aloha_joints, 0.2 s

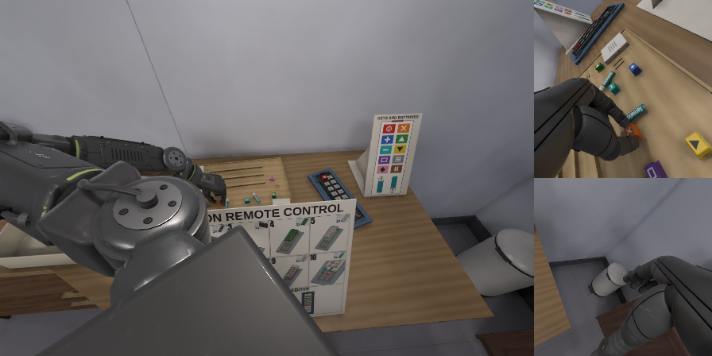R joints 123 49 -98 113 83 -81 65, 505 -160 380, 0 0 -100, 100 0 0, 81, tips 13 -10 103, 18 89 104, 3 89 105, -11 90 102, -24 88 86. L joints 81 125 -124 115 123 -28 -75, 208 468 32, 0 0 -100, -87 49 0, 4, tips 12 -27 105, 14 -51 106, 5 -37 58, -8 -34 51, -18 -33 46. Torso joints 692. Base. Head 53 49. Camera 99 63 599, 39 52 -76, 80 -61 0
[1.420, 2.184, -2.171, 2.012, 2.148, -0.483, -1.300, 0.05, 0.012, -0.027, 0.105, 0.014, -0.051, 0.106, 0.005, -0.037, 0.058, -0.008, -0.034, 0.051, -0.018, -0.033, 0.046, 2.141, 0.852, -1.713, 1.980, 1.445, -1.410, 1.142, 1.00, 0.013, -0.010, 0.103, 0.018, 0.089, 0.104, 0.003, 0.089, 0.105, -0.011, 0.090, 0.102, -0.024, 0.088, 0.086, 0.692, 0.000, 0.000, 0.000, 0.920, 0.861]

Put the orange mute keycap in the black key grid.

[1.273, 2.127, -1.988, 2.083, 2.079, -0.459, -1.078, 0.00, 0.014, -0.041, 0.101, 0.015, -0.037, 0.101, 0.005, -0.037, 0.055, -0.008, -0.034, 0.051, -0.018, -0.033, 0.045, 2.140, 0.851, -1.713, 1.978, 1.445, -1.409, 1.142, 1.00, 0.013, -0.010, 0.103, 0.018, 0.089, 0.104, 0.003, 0.089, 0.105, -0.011, 0.090, 0.102, -0.024, 0.088, 0.086, 0.692, 0.000, 0.000, 0.000, 0.920, 0.861]
